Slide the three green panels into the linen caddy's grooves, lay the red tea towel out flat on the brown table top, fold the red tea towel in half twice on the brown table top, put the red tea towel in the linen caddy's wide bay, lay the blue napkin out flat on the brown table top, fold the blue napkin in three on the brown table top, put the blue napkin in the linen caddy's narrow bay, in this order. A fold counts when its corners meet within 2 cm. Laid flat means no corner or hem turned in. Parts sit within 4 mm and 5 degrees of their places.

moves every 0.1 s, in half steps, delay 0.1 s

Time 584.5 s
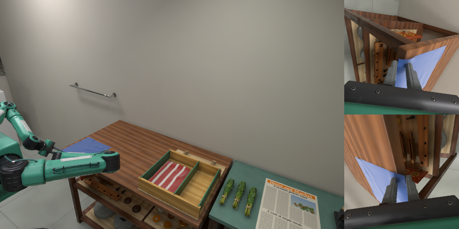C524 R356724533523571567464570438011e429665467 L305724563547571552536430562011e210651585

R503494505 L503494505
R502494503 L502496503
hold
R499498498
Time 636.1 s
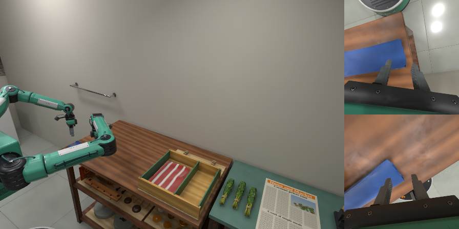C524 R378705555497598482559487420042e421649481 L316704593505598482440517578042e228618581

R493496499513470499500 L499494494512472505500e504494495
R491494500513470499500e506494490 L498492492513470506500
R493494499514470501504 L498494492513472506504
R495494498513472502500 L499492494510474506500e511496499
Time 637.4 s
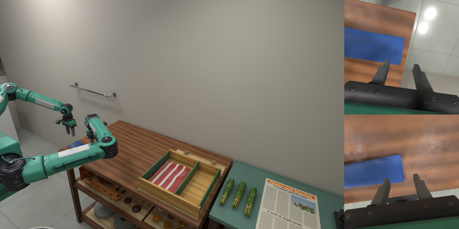C524 R376703556500600500587500450050e424649476 L316702591500600500414500550050e229614579

R497510499 L501510497
R495516498502500499505 L501516497500500500505
R495522498 L501524497
R496526500500500500500 L501528497
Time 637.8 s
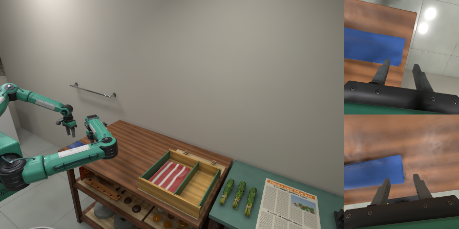C524 R375706556500600500587500450051e424650476 L316705590500600500414500550055e230615579

R494532501 L500532496
R494536501 L502536495
R496536500 L502536496
R496534500 L502536496502500499503
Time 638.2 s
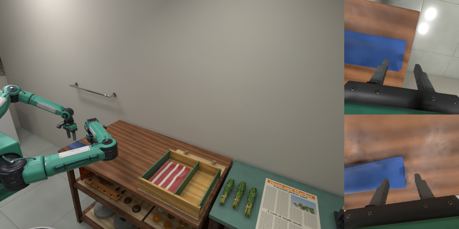C524 R374713556500600500587500450055e424654477 L317713590500600500414500550055e233620581

R495534498500500500503 L502534495e509532511
R496530500 L502530495500500500496e503542514
R497524499500500500497 L499526498
R499518498 L500520500
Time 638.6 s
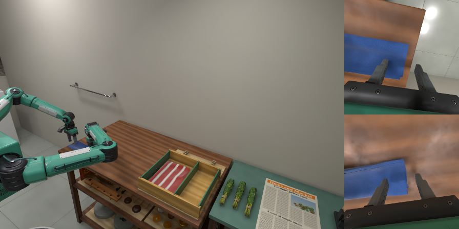C524 R374720557500600500587500450058e423657478 L317719589500600500414500550055e233624583

R499510498 L499512498
R499506498 L498506497
L499502498
hold
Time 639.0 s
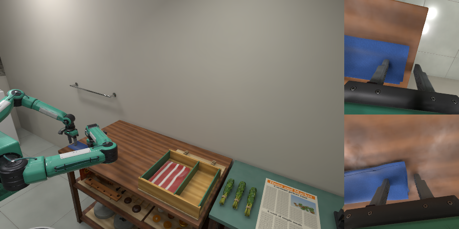C524 R373723557500600500587500450053e423659478 L317723589500600500414500550054e233627584

R495498496500502500500 L498498501500502500500
R494498494500504500500 L497498502500504500500
R489498493500506500500 L496498505500508500500
R482500489500510500500 L496498509502510499500
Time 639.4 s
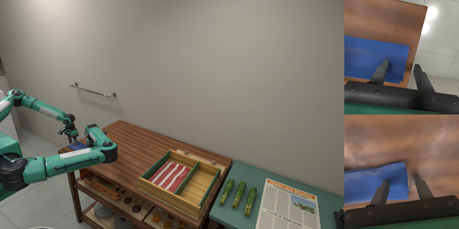C524 R373723556500600500586500449053e423659478 L317723590500600500414500551054e233627584

R476500486502514499500 L494498515502514499500
R470498483500518500500 L493498516500518500500
R464498481500520500500 L492498518500520500500
R462500482500520500500 L493498520500520500500
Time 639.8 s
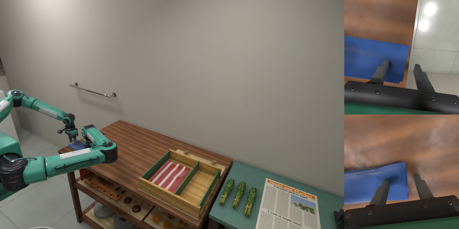C524 R367723553500600500579500439053e423659479 L316723593500600500421500562054e231629584

R461500483500522500500 L494498517500522500500
R461498483500522500500 L495498516500522500500
R461498483500520500500 L495498516501520502500
R459498484500520500500 L495498516501520502500
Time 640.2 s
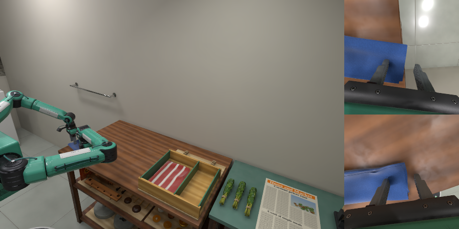C524 R360723550500600501570500428053e422660481 L315723597501600500431500572054e230630584

R460498486500522500500 L496498514502522499500
R460498486500522500500 L497498515502522499500
R460498486500520500500 L499498514500520500500
R460498486500520500500 L500498512500520500500
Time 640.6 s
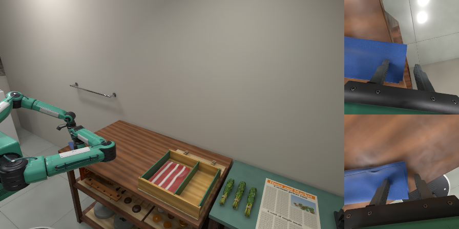C524 R350723547500600501556500417053e418660485 L314723601500600501444500583054e230632585

R461500488498520501500e486500520 L499498510500520500500
R457500490501520502500 L499498510500520500500
R458498491500520500500 L499498510500520500500
R458498491500520500500 L500498509500520500500
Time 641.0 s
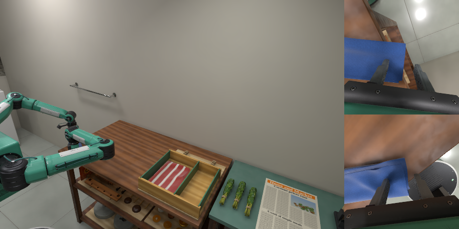C524 R343723545500600501544500410053e416660488 L314723604500600500456500590054e229633585

R461500492500518500500 L501498506500518500500
R466500492500516500500 L501498506502516499500
R473498492500514500500 L500498504502514499500
R476498495501510502500 L501498502500512500500
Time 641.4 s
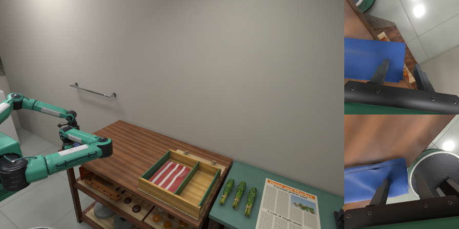C524 R335723544500600500532500405053e412661493 L314723606501600500468500595054e229634585

R485500497501506502500 L501498502
R492500498500504500500 L500498500501504502500
hold
L501498497
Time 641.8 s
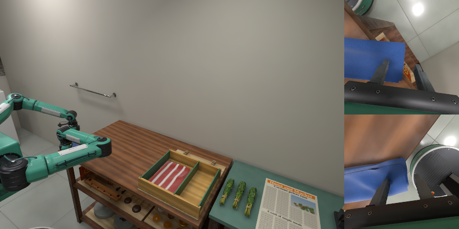C524 R331723543500600501526501403053e410662494 L314723606500600500474500597054e229635585

hold
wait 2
R499500498503500501500 L499498498497500499500
R499500498505500502500 L499500498495500498500
R501502497511500503500 L499500498489500497500
